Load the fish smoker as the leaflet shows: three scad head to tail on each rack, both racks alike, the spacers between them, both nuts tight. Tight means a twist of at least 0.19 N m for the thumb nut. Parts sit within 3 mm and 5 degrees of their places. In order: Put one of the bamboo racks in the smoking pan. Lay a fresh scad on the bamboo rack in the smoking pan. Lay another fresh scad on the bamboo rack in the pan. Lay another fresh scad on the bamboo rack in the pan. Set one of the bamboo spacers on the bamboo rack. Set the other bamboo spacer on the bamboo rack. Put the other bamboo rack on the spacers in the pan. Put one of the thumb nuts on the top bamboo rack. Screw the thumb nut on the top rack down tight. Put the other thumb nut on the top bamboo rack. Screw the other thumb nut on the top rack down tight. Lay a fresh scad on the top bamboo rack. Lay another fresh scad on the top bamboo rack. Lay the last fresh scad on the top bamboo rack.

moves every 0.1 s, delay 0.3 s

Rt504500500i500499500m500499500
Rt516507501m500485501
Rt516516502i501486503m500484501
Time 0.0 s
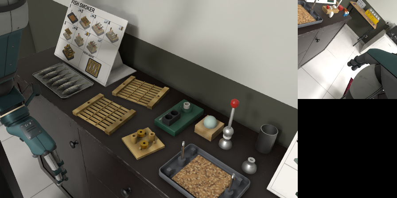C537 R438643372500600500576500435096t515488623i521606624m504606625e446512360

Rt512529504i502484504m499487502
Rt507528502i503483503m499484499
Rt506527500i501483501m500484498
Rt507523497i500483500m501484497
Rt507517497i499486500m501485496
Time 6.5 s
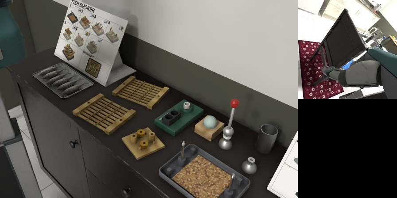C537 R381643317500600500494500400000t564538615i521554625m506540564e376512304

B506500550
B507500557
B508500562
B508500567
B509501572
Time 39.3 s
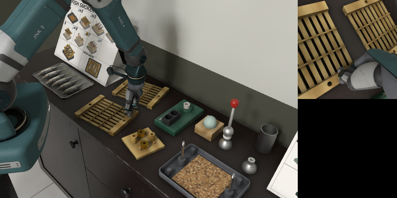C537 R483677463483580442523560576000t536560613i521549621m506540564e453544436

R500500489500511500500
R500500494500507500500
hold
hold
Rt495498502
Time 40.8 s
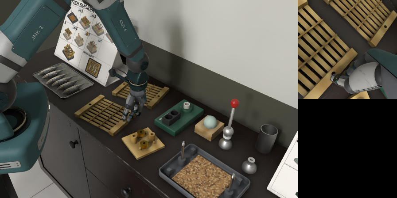C537 R483678457469580449542560568000t540541622i521547621m506540564e455543432

Rt505500499
Rt505500499
Rt505500499
Rt505500499
Rt505500498
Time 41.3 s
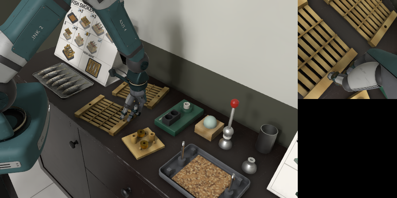C537 R483678457469580449542560568000t548541620i521547621m506540564e455543432

Rt505501498
Rt505501498
Rt504501498
Rt504500498
Rt504500498
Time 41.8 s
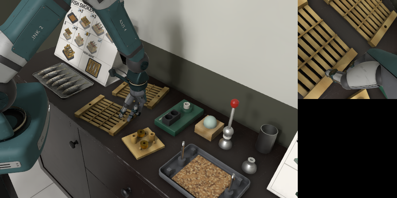C537 R483678457469580449542560568000t555542618i521547621m506540564e455543432

Rt504500498
Rt504500498
Rt504501498
hold
hold
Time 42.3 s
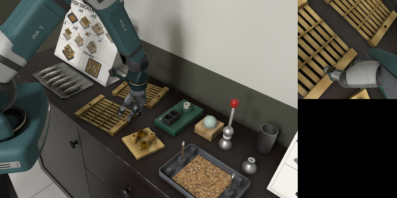C537 R483678457469580449542560568000t561542615i521547621m506540564e455543432

hold
Rt501500500
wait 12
R501504500
R501508500500499500500
R500510501
R500510501500499500500
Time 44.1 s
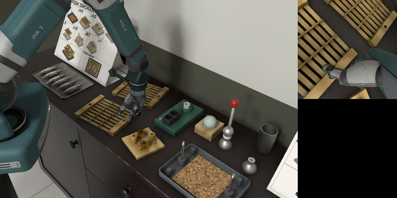C537 R483678457469580449542560568000t565543614i521547621m506540564e455544433

R500509500500499500500
R501508500
R500505500i499501500
Ri499501501
Rt500500499i499502501
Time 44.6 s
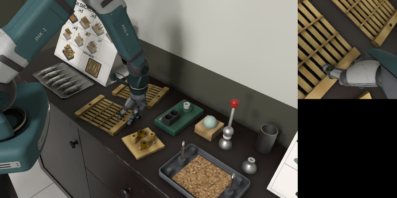C537 R483683457469580448541560569000t565543614i521547621m506540564e458547435

Ri499502502
R500500499500499500500i500503502
R500500500500497500500t500501500i501503502
R501501501500495500500i502503501
R501501502500493500500i502503500
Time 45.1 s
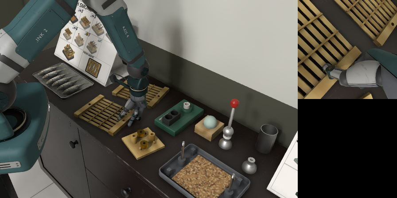C537 R483684457470580448540560569000t565543613i520547622m506540564e458547435

R501500502500492500500i503505501
R500500502500492500500t501498500i502506501
R500501501500491500500t502493500i501505501
R501501501500491500500t503489500i499504501
R501501503500490500500t503489500
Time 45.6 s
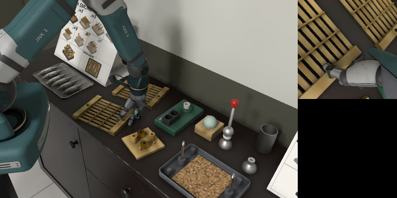C537 R484683458477580445532560573000t566544612i522548621m506540564e457548435

R501501504500490500500t502492500i498501502
R502500504500490500500t499506499i498498501
R502500505500490500500t498512499i499495500
R501501505500490500500i500496500
R501500505500490500500t497515497i501499500
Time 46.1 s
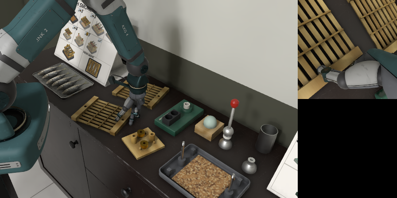C537 R485683459487580441518560578000t570532612i520548621m506540564e457548437

R502500505500490500500i502503500
R501501505500490500500t498508498i502507501
R500502506500489500500t500500499i502507501
R499502506499489500500t502492501i502507501
R498503506499490501500t503489501i502508502
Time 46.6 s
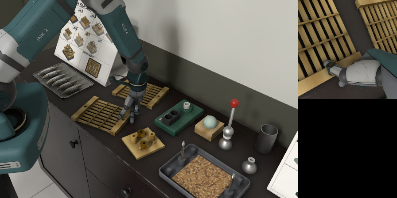C537 R486683462499580440503560580000t569549608i520543620m506540564e456549438

R498503506499490501500t503489501i501511504
R498503507500490500500
R498503508500490500500t499506500i499506504
R498504508499490500500t499508499i499507504
R499504508499491501500i498507504
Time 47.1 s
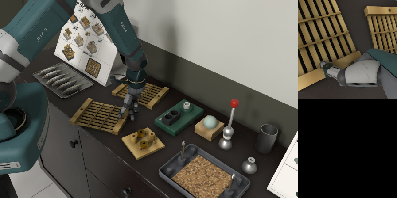C537 R486683465510580441487560579000t573538609i521544619m506540564e455549440

R498504509499492501500t498507498i499510504
R498504509500492500500t498506499i501511504
R498504509500492500500t499504499i502508502
R498504508500493500500t499503499i502507501
R498504507500494500500t500501499i503507501
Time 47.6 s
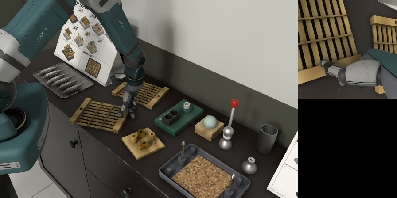C537 R486683469520580443474560575000t574544607i519547622m506540564e453550443

R498504504500496500500t501499500i503507501
hold
Rt500503500i499503502
Rt500502500i499505503
Ri499505503
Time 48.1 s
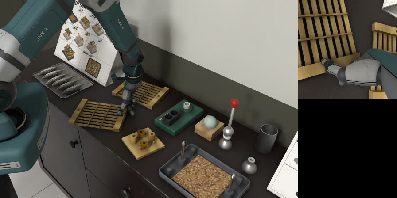C537 R486683472526580446467560573000t575544607i521545620m506540564e452551444

R500503498500505500500t500500499i498507503
R500502496500510500500t501497499i499508503
R500501495500513500500t502494499i500508502
R499498495500515500500i502504500
R499495495500516500500t499503499i502501499
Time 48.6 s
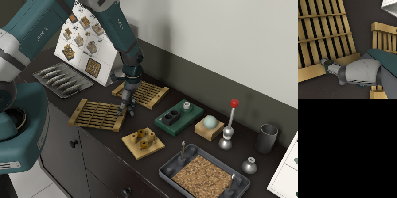C537 R485683472522580444472560575000t575544606i519550623m506540564e452551444

R499492495500516500500t499507499i501495497
R499486495500517500500i500494498
R499482494500517500500
R499481493500517500500t501501500
R499482493500516500500
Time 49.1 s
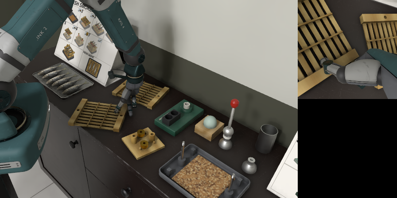C537 R484679469504580440496560580000t576546605i521549621m506540564e452547440

R499483494500515500500t501500500
R499485495499514501500t502500499
R499486496499513501500t503501498
R500488496500512500500t503501497
R500493497500507500500t503501497
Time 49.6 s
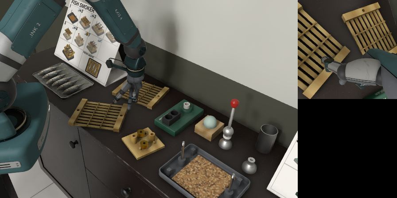C537 R483669466486580441519560577000t577547605i521547621m506540564e450541435

R500498499500502500500
R500500500t501501499
Rt500501499
Ri500501501
Rt497493505i500509504m500500501
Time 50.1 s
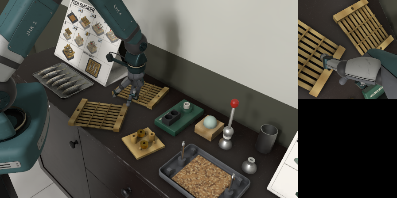C537 R482666465479580443528560575000t581548601i521547621m506540564e448538432

Rt487475516i499527508m500501503
Rt459453523i497543505m501501505
Rt443449518i495545500m501503508
Rt453461507i495534495m501502506
Rm500502505
Rt488492498
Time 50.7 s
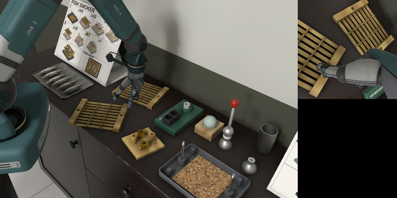C537 R482666465479580443528560575029t558517621i519580629m506541568e448538432

Rt493498499
R500500500500501500500t495506501i500493501
R499500500502504498500t497512501i500487501
R499501500503508497500t499512501i500487501
R498501499504510497500
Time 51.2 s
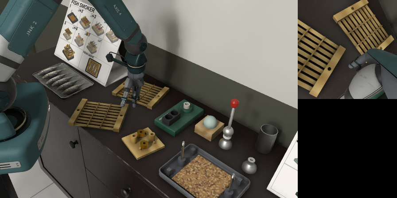C537 R482666465479580443528560575071t517488623i515604624m506543574e448538432

R498501499504511496500t500508500i500492499
R499501499505511496500t500508500i500490500
R498502499505512496500t500509500i500489500
R497502500506512496500t500510500i500488500
R498501500506512496500t500510500i500495500
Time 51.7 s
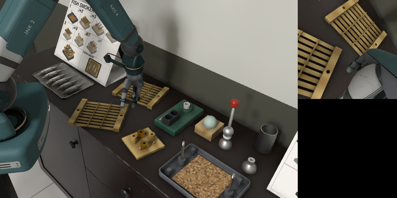C537 R481667465475584453544553572047t515503625i515587626m506543574e447536430

R498501499507513496500t500510500i500494500
R498501499507514496500t500500499
R497502499507513497500t501509498i501485497m500500499
R497502499508513497500t500503500i500499500m500500501
R498502499508514497500
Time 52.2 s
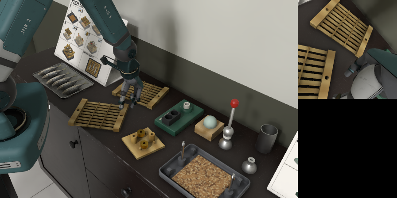C537 R480668465472591470564541565026t515517625i515574626m506543574e445533427

R498503499509514497500t499500501
R497503499509514497500
R497503499509513498500
R497503499510513498500
R497503498510513498500
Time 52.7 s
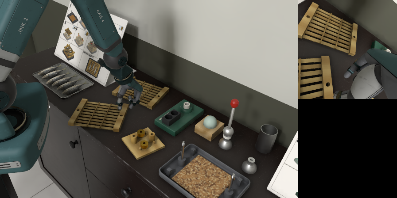C537 R479669466472596492581528551022t515521624i515572626m506543575e444532426

R496503498510513498500
R496503499511513499500
R496503499511512499500
R497503499511512499500
R497503499511511500500
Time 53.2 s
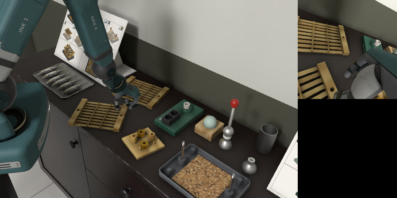C537 R477671466476596517593517533022t515521625i515572626m506543575e445533427

R497503499511511500500
R497503499511510500500
R497503499511510500500
R497503499511510501500
R497504499510509501500
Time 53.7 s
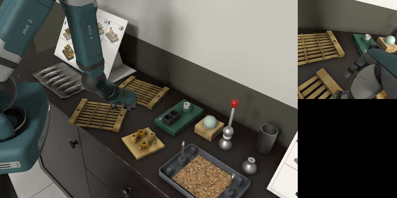C537 R476672467483590541598511515022t515521625i515572626m506543575e448536430

R498504500509507501500
R499503500506505500500
R500502501505504500500
R500502501504503500500
hold
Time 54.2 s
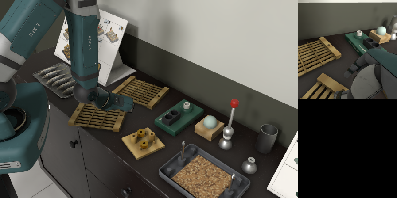C537 R475673467490580559599512501022t515521625i515572626m506543575e452542434

R500500500500500500500
hold
hold
hold
hold
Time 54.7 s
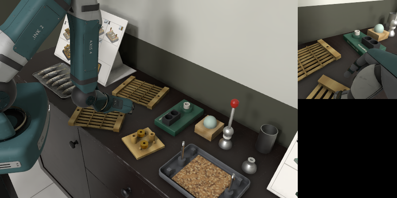C537 R475674468492578563599512498022t515521625i515572626m506543575e453544435

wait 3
R500504499502501500500t501502500i500498500
R499508498503502499500t500506499i500494499m500500499
R499510498504502499500t500502500i499498500
R499510498505503499500
R499511498505503499500i500502500
R499511498505503499500m500500501
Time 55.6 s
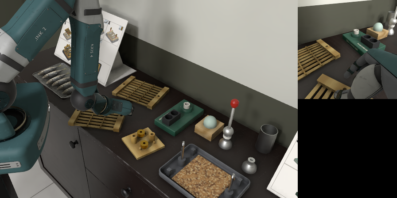C537 R475677467494575566599511497016t515524624i515568625m506543574e456549438

R499510498505503499500
R499509498504502499500
hold
hold
R501502500
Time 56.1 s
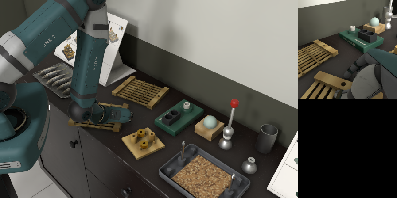C537 R474682467499569572599510493019t516523625i515570625m506543575e462559442

Rt497500500
Rt498505500i500496500
R501501499
R500501498i500496500
Rt498506499i500495500
Rt498506499
Ri500495500
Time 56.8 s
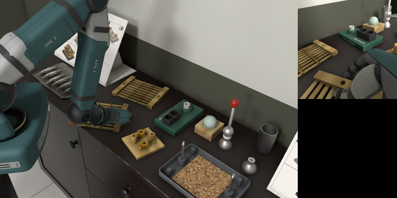C537 R474682467499569573599510492015t517525625i515567625m506543575e462560443

Rt497505500i499500500
hold
Rt497501500i500498500
Rt497505498i501492498m500500499
Rt498509497i502488497m500500497
Rt498512496i502486496
Ri502488496m500500497
Rt498512497m500500497
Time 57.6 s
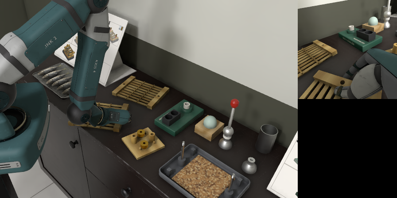C537 R474682466499569573599510492009t518529624i515562625m507543573e462560443

Rm500500497
R501500499499500500500m500500497
R502500500497499500500
R502500501496498501500m500500497
R503500502495498501500t498511497i502490497m500500497
R504499502495497500500t498512497i502489497m500500497
R503499502494497500500m500500497
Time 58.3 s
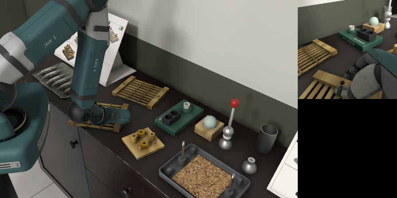C537 R474682466497571570599510493008t518529624i515562625m507543568e461558442

R504500502494497501500m500501498
R504500502494497501500m500501498
R504500503494496500500
R504500503494496500500
R505500503494496500500
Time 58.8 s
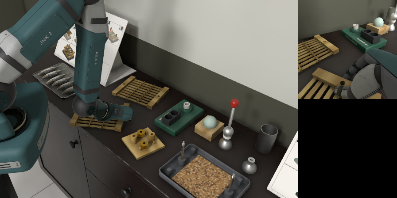C537 R476682467493578562599511498009t518529625i516562625m507544564e459552439

R505500503494496501500
R506500503494496501500
R506500503494495500500
R505500503494495500500
R505501503495496500500
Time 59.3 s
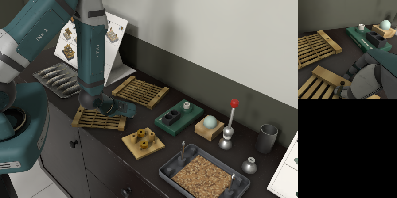C537 R478682469487584553599513504009t518529625i516561625m507544563e456548437

R505501503495496500500t498512497i501491498m500501500
R505501503495496500500t498513496i501490497
R506501503496496500500
R506501503496496500500
R504501502496496500500
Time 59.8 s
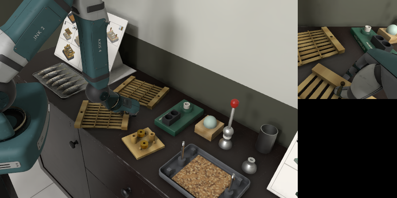C537 R480682470483589543598514511010t518528625i516561625m507545563e454545435

hold
hold
hold
R501501501499498500500
R501501501497497500500
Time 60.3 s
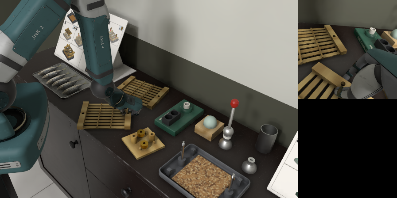C537 R481682471481591538598514515010t518528625i516560625m507545563e454544435

R501501501497496499500
R500501501497495499500
R500501502496495499500
R500501502496495499500
R500501502497495499500
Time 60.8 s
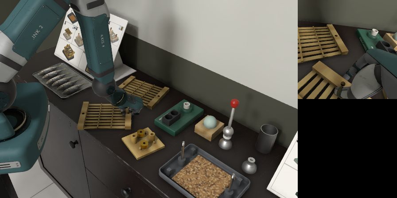C537 R481681471480592532597514520010t518528624i516561625m507545563e453543434

R500501502497496499500
hold
hold
hold
Rt500522493i503483494m500499501
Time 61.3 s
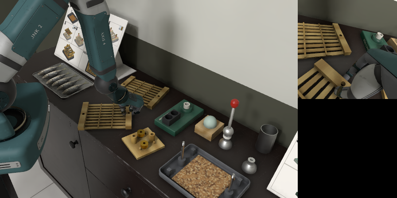C537 R482681471479594526595514526010t518528624i515561625m507545563e453543434

Rt501532487i505474488
Rt501533487i505473488
hold
Rm500501499
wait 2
R499500501
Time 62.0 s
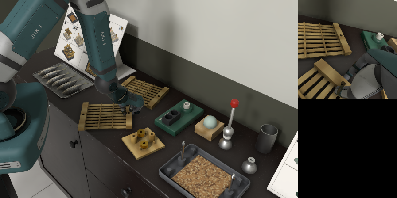C537 R482681471479594526595514527008t518530624i516561625m507544564e453543434

R499498501
R499496500t501529488i504475489
R499495499t501521492i502481493m500500499
R499495500t501515496i501487496
R500495501t503515496
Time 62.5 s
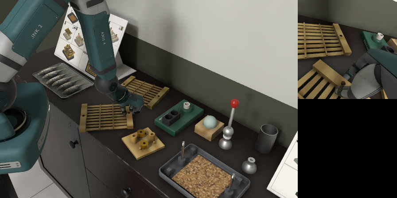C537 R482681471479594526595514527008t517530624i516561625m507545563e452542434

R500495501t504518494i503484494
R500495500t504522493i503481493m500500501
Rt504525491i504478491
Rt504527489i505475490
Rt504530487i505473488
